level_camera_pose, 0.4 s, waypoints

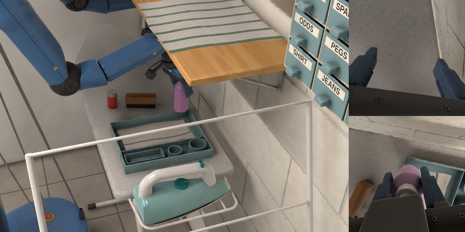R 45 879 1348, 25 94 21, 64 0 -77, 45. L -52 928 1691, -5 97 -24, 98 0 -18, 94. Base. Camera 1890, 1 59 81, 100 -2 0
R511720587525594521564500423045 L487732673495597476598500482094 B500500500

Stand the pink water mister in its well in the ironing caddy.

R522720552528595516549500413035
